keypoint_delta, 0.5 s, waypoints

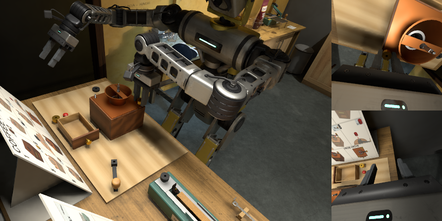R -355 476 825, -47 74 -48, -71 0 70, 58. L -5 514 704, 0 100 0, -73 0 68, 25. Base. Camera 643, 10 61 79, 99 -16 0

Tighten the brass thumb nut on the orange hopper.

R500500500 L500499500538500489462500511 B500500500
